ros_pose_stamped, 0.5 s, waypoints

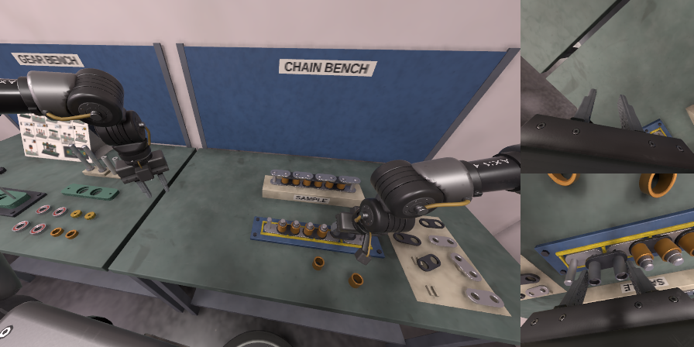R 479 -188 68, 39 3 -92, -7 100 0, 66. L 431 404 171, 0 0 -100, 68 -73 0, 39. Base. Camera 133 17 563, 74 15 -66, 20 -98 0
right_pose: {position: {x: 0.4795, y: -0.1878, z: 0.0684}, orientation: {x: -0.034, y: 0.979, z: 0.006, w: 0.200}}
right_gripper: {position: 0.0656}
left_pose: {position: {x: 0.4305, y: 0.4044, z: 0.1713}, orientation: {x: 0.931, y: 0.365, z: 0.001, w: 0.000}}
left_gripper: {position: 0.0391}
base: {forward: 0.0000, left: 0.0000, turn_left: 0.000}

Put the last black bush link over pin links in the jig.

right_pose: {position: {x: 0.4790, y: -0.1879, z: 0.0523}, orientation: {x: -0.034, y: 0.979, z: 0.005, w: 0.200}}
right_gripper: {position: 0.0557}
base: {forward: 0.0000, left: 0.0000, turn_left: 0.001}
